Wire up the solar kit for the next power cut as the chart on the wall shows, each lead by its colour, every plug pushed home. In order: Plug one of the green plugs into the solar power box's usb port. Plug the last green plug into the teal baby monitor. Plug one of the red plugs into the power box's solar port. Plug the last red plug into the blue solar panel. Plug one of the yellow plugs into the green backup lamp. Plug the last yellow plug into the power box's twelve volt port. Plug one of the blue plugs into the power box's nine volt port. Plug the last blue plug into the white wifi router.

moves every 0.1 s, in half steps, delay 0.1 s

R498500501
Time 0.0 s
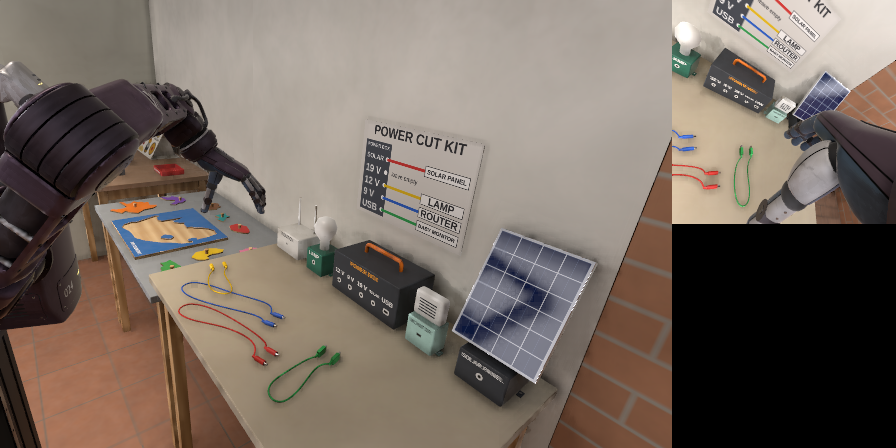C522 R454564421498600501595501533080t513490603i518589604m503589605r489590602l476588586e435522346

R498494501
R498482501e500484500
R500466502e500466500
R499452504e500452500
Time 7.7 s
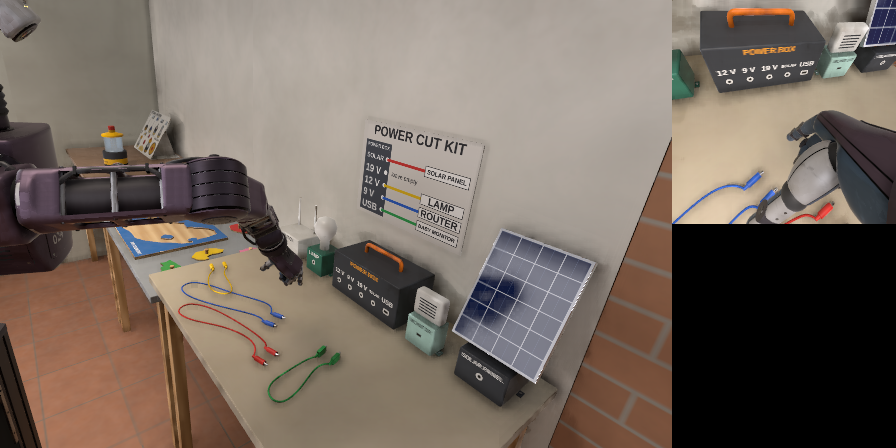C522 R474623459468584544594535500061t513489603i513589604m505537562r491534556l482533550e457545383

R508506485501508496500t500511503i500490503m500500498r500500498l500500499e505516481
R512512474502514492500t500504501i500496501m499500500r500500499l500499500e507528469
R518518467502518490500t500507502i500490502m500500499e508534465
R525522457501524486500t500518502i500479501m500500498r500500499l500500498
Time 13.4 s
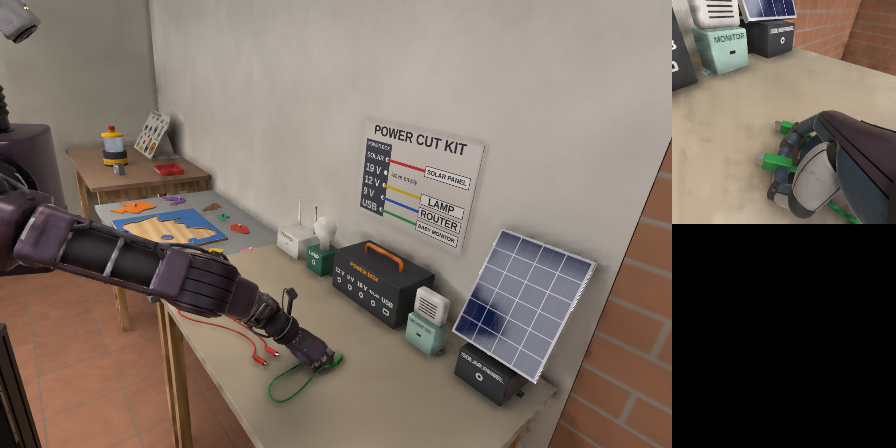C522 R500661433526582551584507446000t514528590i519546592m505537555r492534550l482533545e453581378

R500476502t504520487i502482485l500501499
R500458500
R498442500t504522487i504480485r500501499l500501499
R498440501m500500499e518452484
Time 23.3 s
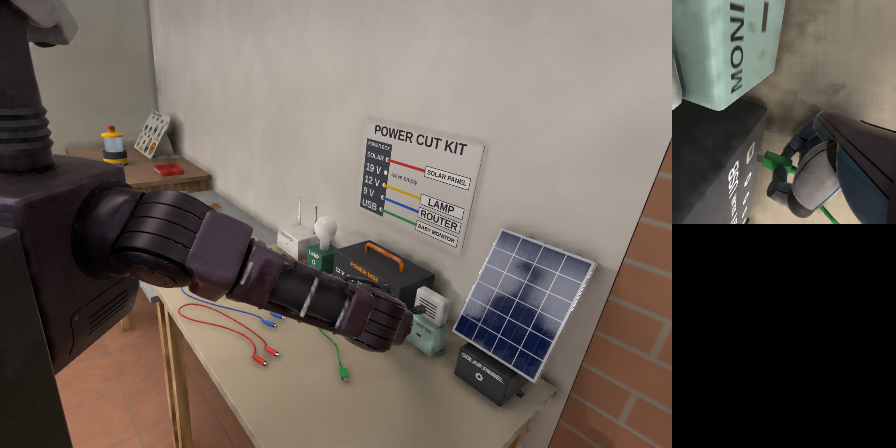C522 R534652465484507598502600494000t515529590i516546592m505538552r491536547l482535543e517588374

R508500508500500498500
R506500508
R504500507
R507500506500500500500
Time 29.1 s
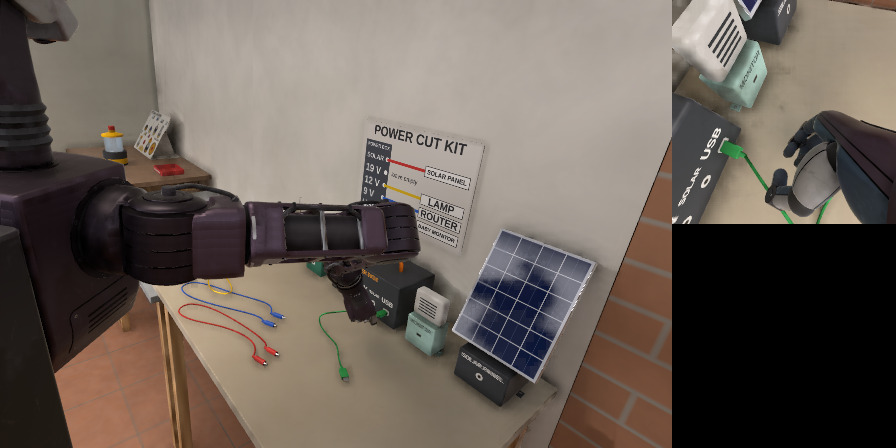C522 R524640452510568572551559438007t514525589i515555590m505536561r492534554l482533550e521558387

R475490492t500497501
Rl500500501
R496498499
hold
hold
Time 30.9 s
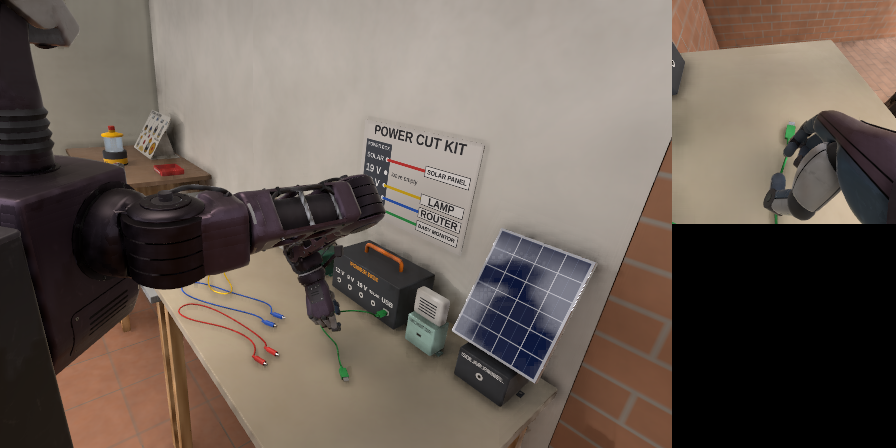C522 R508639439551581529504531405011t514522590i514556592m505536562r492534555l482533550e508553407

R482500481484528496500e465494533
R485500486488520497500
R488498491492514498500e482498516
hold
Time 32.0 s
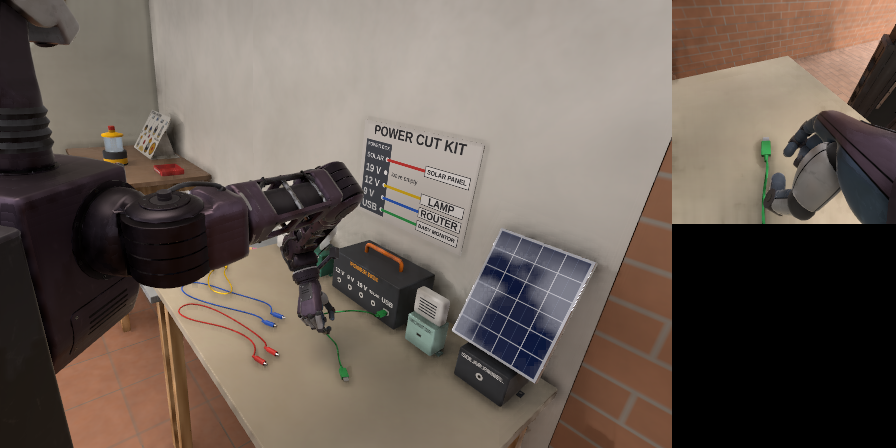C522 R504639434558582506483519403011t514522590i514556592m505536562r492534555l482533550e500551415

hold
hold
R499502498500506500500
R501504496500514500500t500499500i500501500
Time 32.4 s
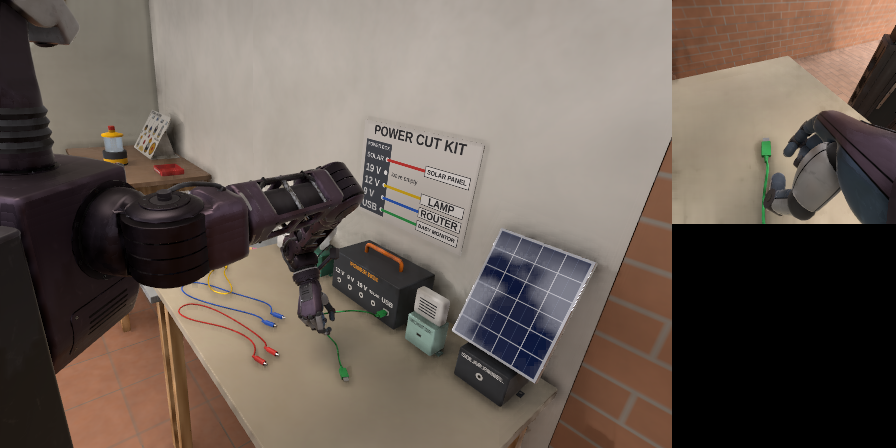C522 R504639434558582506483519403011t514522590i514556592m505536562r492534555l482533550e500551415

R504508493502522500500
R504510491502528500500i500501500
R507514487502536500500
R510518486502544500500t500499500i500501500
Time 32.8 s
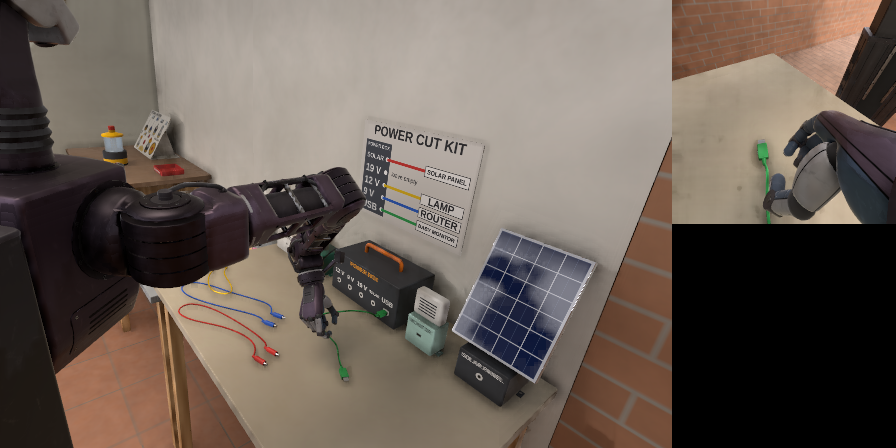C522 R505641433557582497468520408013t514521590i514557592m505536562r492534555l482533550e501554414

R512520484504552501500
R512522484504556501500t500498500i500502500e511524486
R514522483503558503500i500501500
R514522483501556502500i500501500
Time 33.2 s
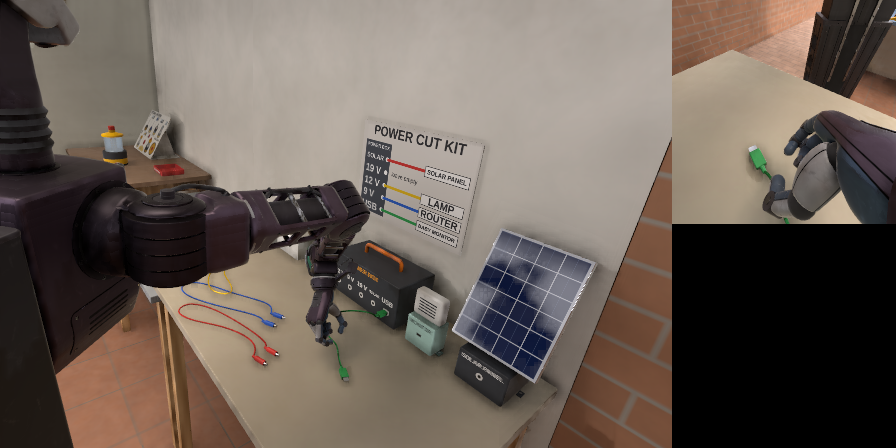C522 R508645430553582479438521425015t514520590i514559592m505536562r492534555l482533550e503559412

R512518482504554501500
R510518484504548501500t500499500i500501500
R510516486502540500500
R509512490502532500500
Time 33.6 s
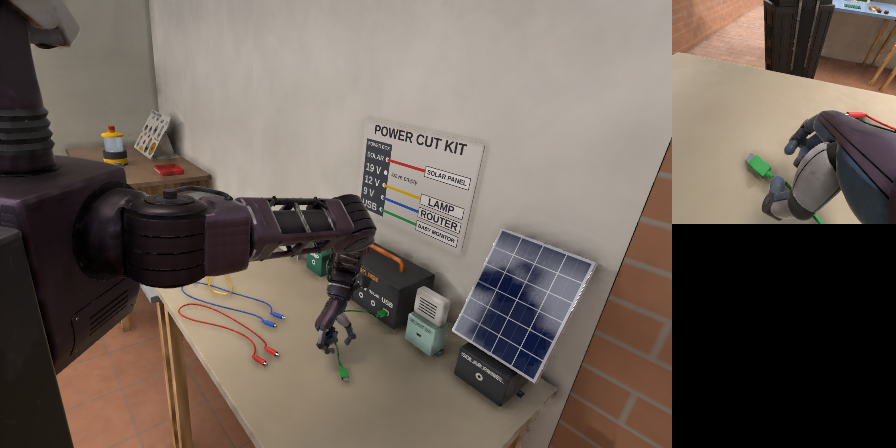C522 R511649427542584464415521451016t514519590i514560592m505536562r492534555l482533550e506564408

R506508493502524500500
R503504495502518500500
hold
R499500496
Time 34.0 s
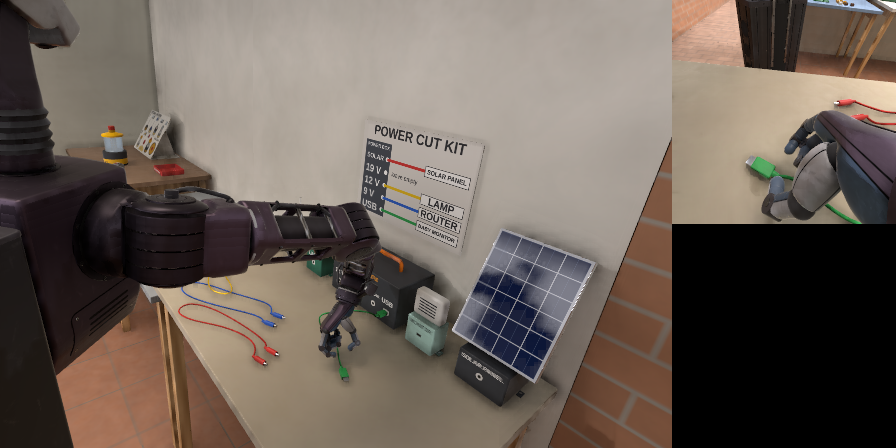C522 R512651426535584458409521465017t514519590i514560592m505536562r492534555l482533550e508567405

hold
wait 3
R501498496500502500500 B500500502
R504498491 B500500505
R508498485500504500500 B501501507
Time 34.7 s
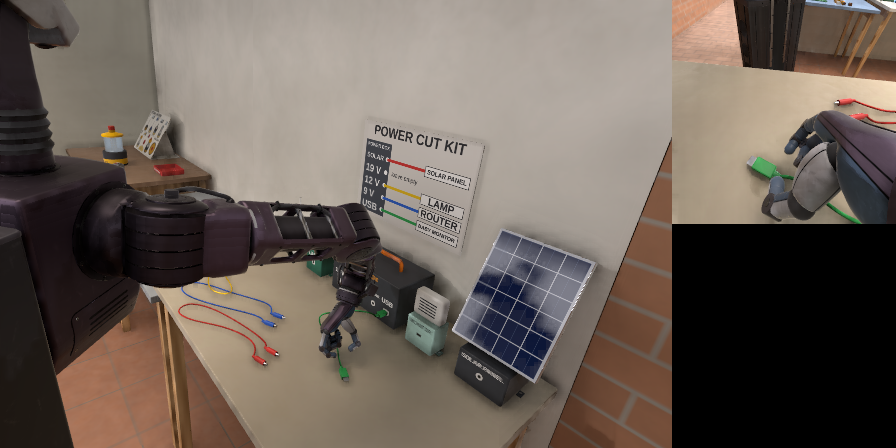C522 R512651426535584458408521466017t514519590i514560592m505536562r492534555l482533550e508567405

R509498481500504500500 B501501509
R511498478500504500500 B501501511
R517500473500506500500 B501501514
R520500470500508500500 B502501516
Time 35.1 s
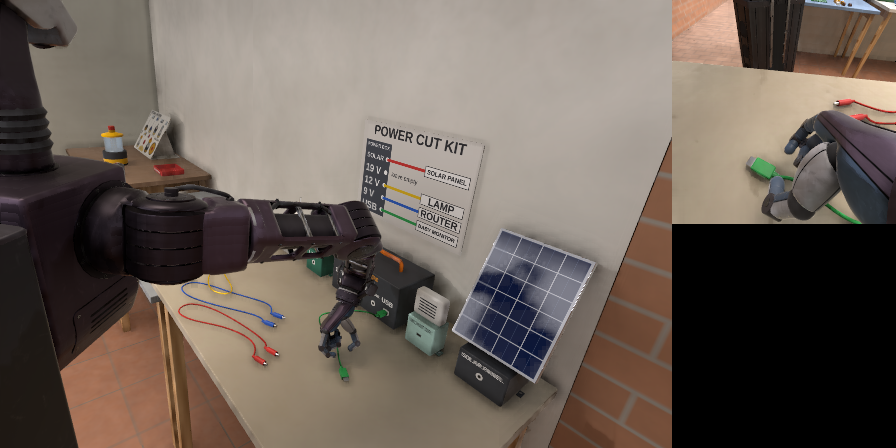C522 R512651426535584458409521465017t514519590i514560592m505536562r492534555l482533550e509566406

R520500466500508500500 B502501517
R523498464500508498500 B502502519
R524498460500508498500 B502502520
R524498458500510500500 B502502521
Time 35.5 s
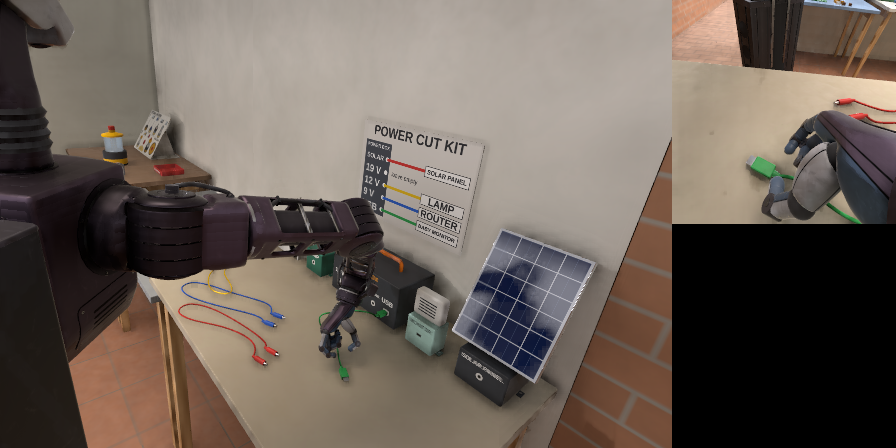C522 R512651426535584459409521465017t514519590i514560592m505536562r492534555l482533550e509565407

R527498457500510500500 B502502522
R529498455500510500500 B503502523
R529498455500510500500 B503502524
R530498454500510500500 B502502525
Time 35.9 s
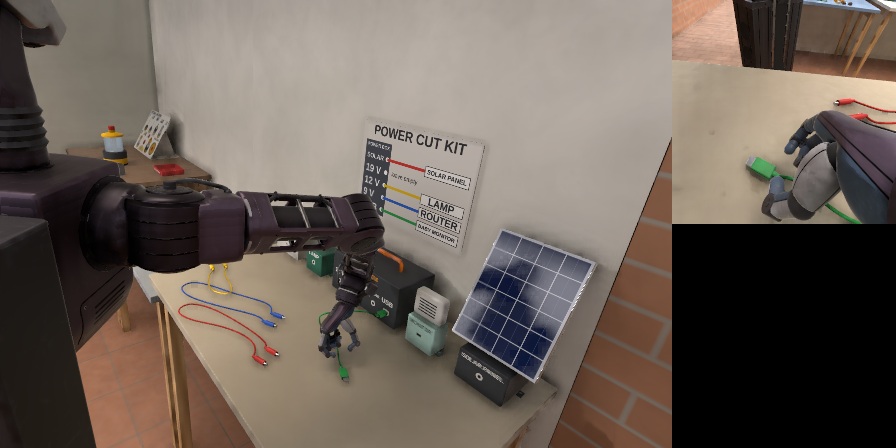C522 R512651426535584459409521465017t514519590i514560592m505536562r492534555l482533550e510563408

R530498454500510500500e521492470 B502502524
R530498454500510500500 B502502523
R529498455500510500500 B502502523
R527500455498510500500 B502502523
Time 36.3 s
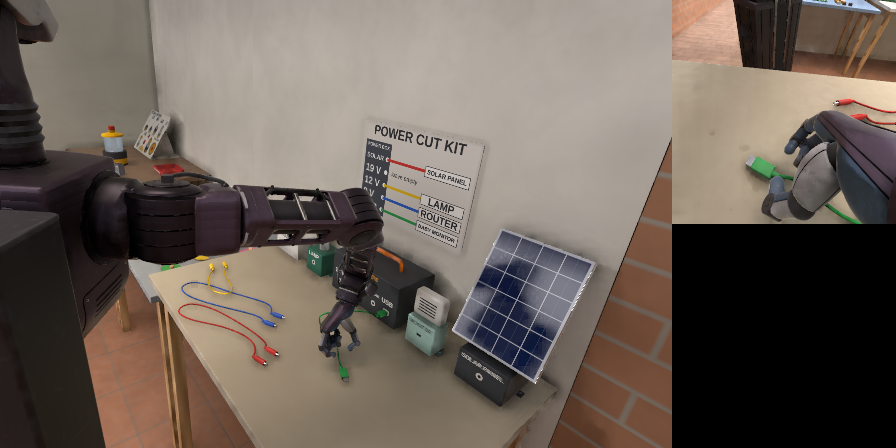C522 R512651426535584459409521465017t514519590i514560592m505536562r492534555l482533550e509561410

R527498457500510500500 B503501522
R524498460500510500500 B503501521
R523498464500510500500 B502502519
R522500466500508500500 B501502518
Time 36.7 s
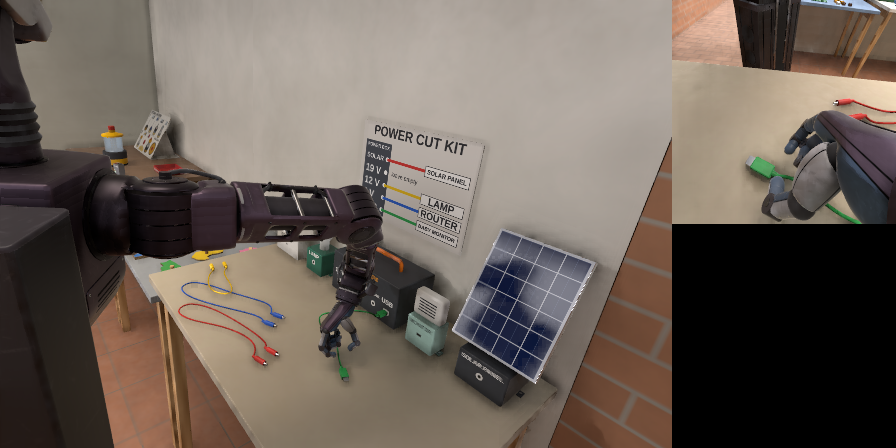C522 R512651426535584459408521465017t514519590i514560592m505536562r492534555l482533550e509560411

R518498467500506500500 B501501516
R517498471500506500500 B502501514
R516500477 B502501512
R512500482500504498500 B501501510
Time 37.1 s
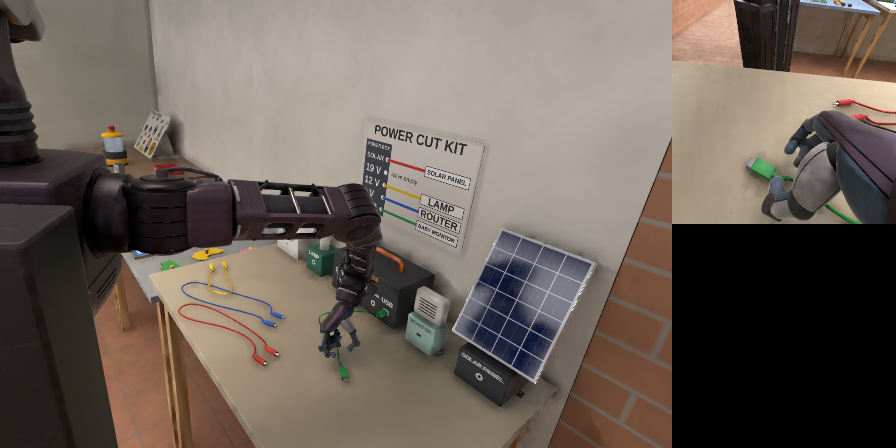C522 R512651426535584458408521465017t514519590i514560592m505536562r492534555l482533550e508560412

R508498485500504498500 B500501508
R505498487 B500500505
R502498492 B501500503
hold
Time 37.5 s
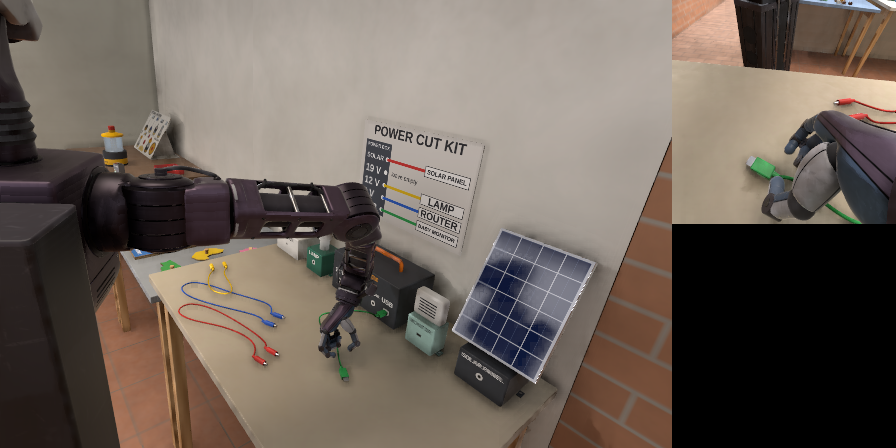C522 R512651425535584459409521465017t514519590i514560592m505536562r492534555l482533550e508560412

hold
hold
hold
R499502494497500503500
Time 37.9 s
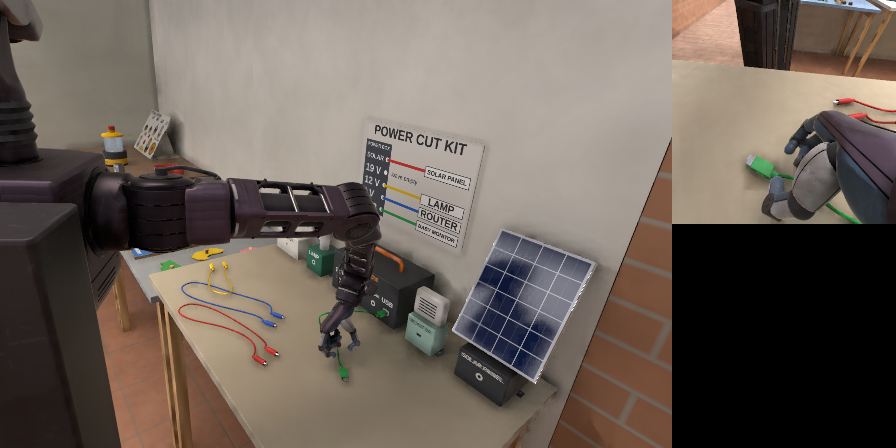C522 R512651426535584459409521465017t514519590i514560592m505536562r492534555l482533550e508560412

R500508492494500507500
R499516485491502512500e489530510
R500520484489502514500
R501528480489502514500
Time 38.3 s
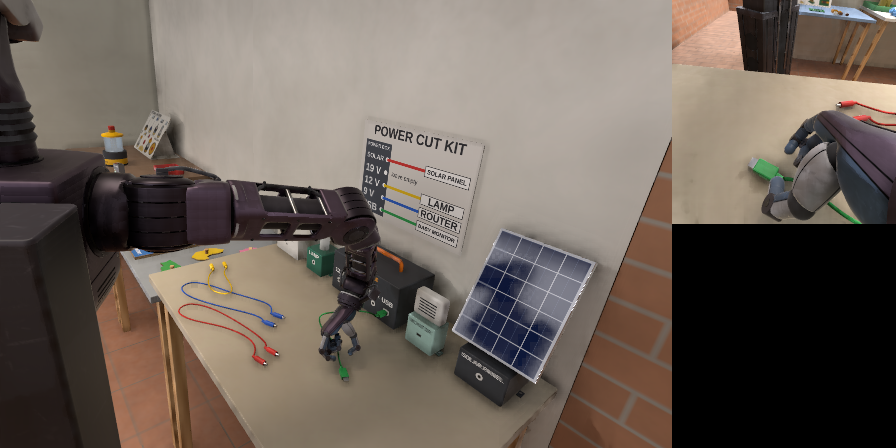C522 R512653424530584455407514465017t514519590i514560592m505536562r492534555l482533550e507562414

R500532482491502510500
R499532485
R500528490498500501500
R499516496
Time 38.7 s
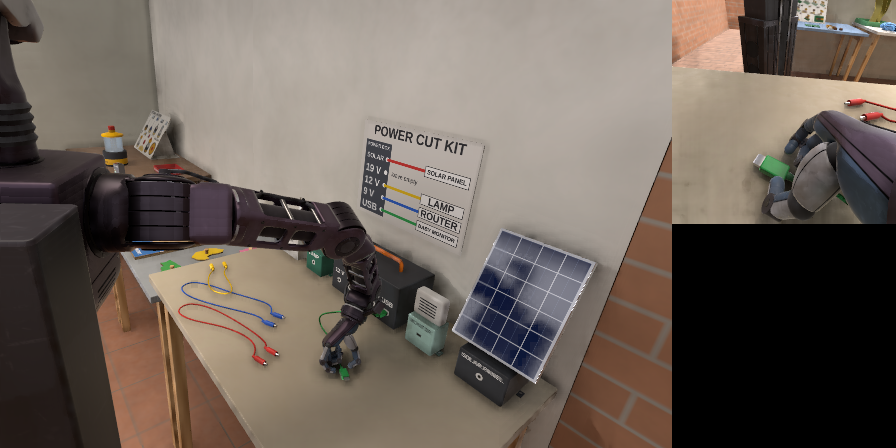C522 R512659421525583450406507466017t514519590i514560592m505536562r492534555l482533550e503571416

hold
hold
hold
Ri499500500
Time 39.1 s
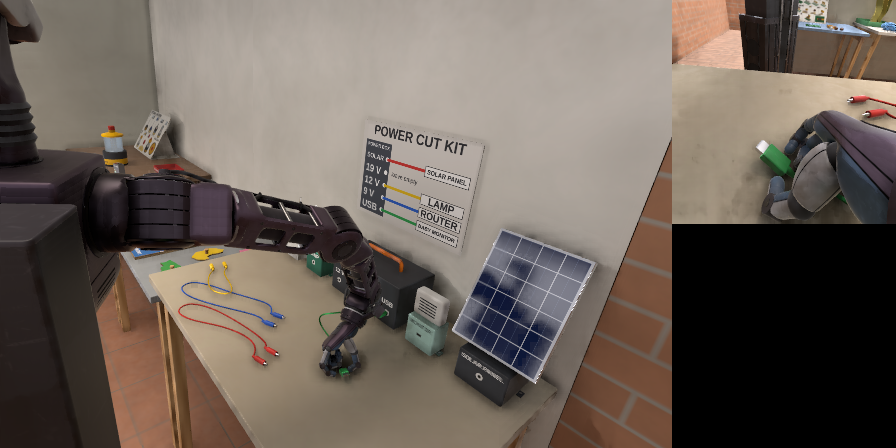C522 R512661420524583450406507465017t514519590i514560591m505536562r492534555l482533550e502573417

hold
R498498501
hold
hold
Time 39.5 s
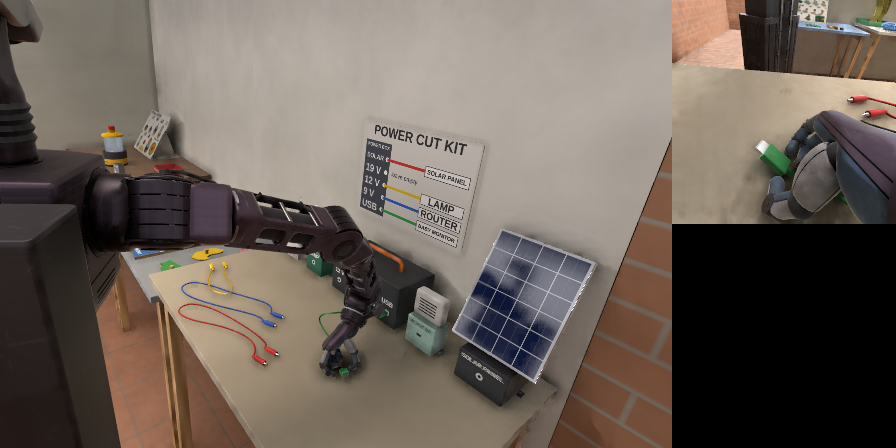C522 R513661421525583450406507465017t514519590i514560591m505536562r492534555l482533550e502573417

hold
Rt501505500i501495500
hold
Ri501495500
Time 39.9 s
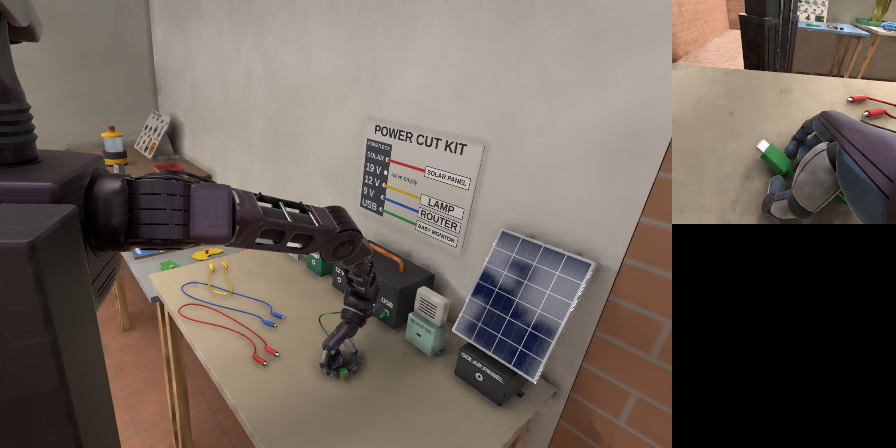C522 R512661421525583450406507465013t514521590i514558592m505536562r492534555l482533550e502573417

Ri500495500
Rt500501500i500495500
Rt500502500i501495500
Rt500503500
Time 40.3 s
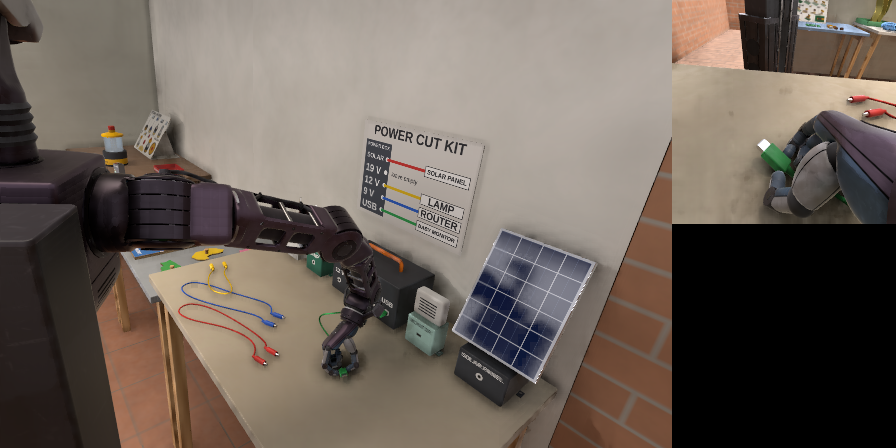C522 R512661421525583450406507465008t515524591i515552592m505536562r492534555l482533550e502573417

Rt500503499i501496499
Rt500507497i501492496m500500498r500500498l501500498
Rt501511495i502489494m500500497
Rr500500497
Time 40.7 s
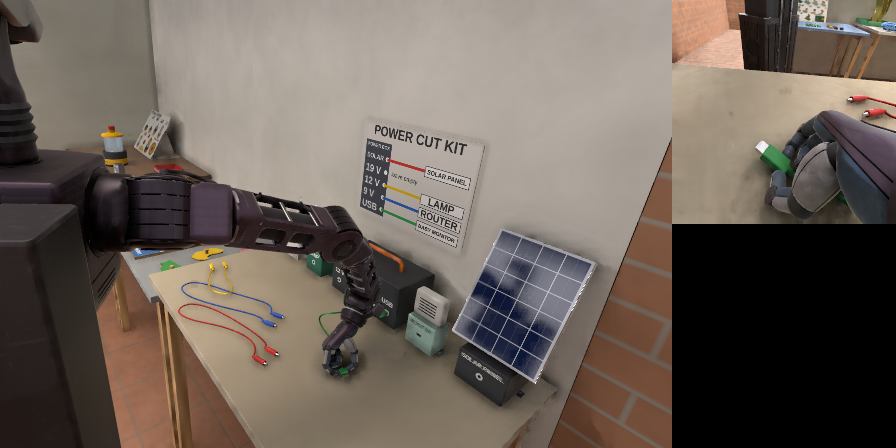C522 R512661421525583450406507465006t514525590i515550592m505536561r492534554l482533549e502573417

Rm500500497l501500498
Rm500500497r500500498
Rr500500498l500500498
Rm500500497r500500498l500500498
hold
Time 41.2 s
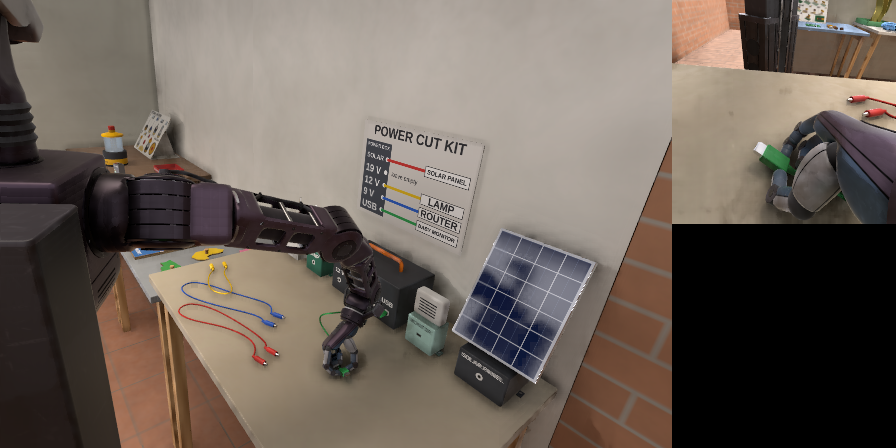C522 R512661421525583450406507465005t514526590i517550592m505536557r492534551l483533546e502573417

Rt502510496i500489495m500500497r500500498l500500498
hold
hold
Rt502511496i501489494m500501499r500501498l500501499
